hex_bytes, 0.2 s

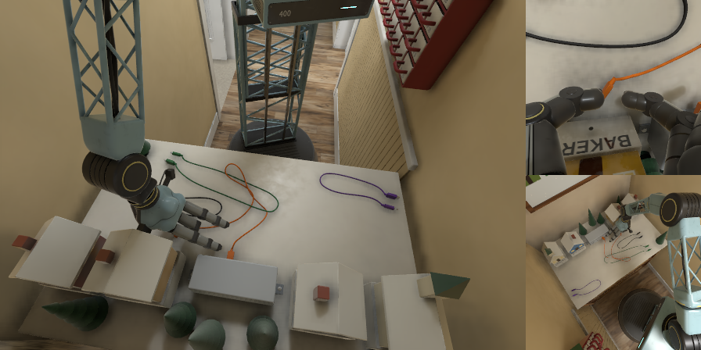R -211 646 238, 14 99 -3, 97 -15 -21, 20, tips 0 -23 158, 30 124 158, 0 20 159, -30 121 160. Base. Camera 676, 2 84 54, 100 -2 0

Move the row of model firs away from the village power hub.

7FA7E5897800800800DF28007E880D80081A7D980082581A80083A7DD800800800
